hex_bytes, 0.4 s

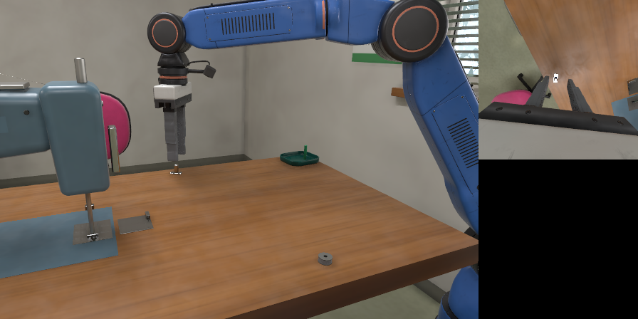R -149 242 804, 0 100 0, -15 0 -99, 48. Camera 299, 1 30 95, 100 -2 0

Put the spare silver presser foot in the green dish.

7CA7BF9897FD7EB7D3A04
